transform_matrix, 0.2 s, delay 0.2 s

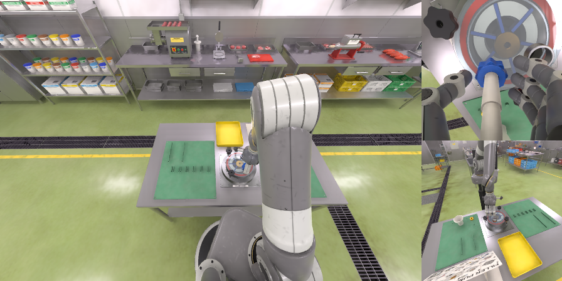R 463 148 131, 0 0 -100, 100 5 0, 63, tips 0 -44 176, 30 41 178, 0 42 178, -30 41 178. Base. Camera 8 187 911, 55 25 -80, 41 -91 0
matrix: -0.046 0.999 0.004 0.463 0.999 0.046 -0.003 0.148 -0.003 0.004 -1.000 0.131; gripper: 0.063; thumb: 0.000 -0.044 0.176; index: 0.030 0.041 0.178; middle: 0.000 0.042 0.178; ring: -0.030 0.041 0.178
base: 0.000 0.000 0.000

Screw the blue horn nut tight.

matrix: -0.729 0.685 0.002 0.463 0.685 0.729 -0.004 0.149 -0.004 -0.002 -1.000 0.130; gripper: 0.062; thumb: 0.000 -0.043 0.176; middle: 0.000 0.041 0.178
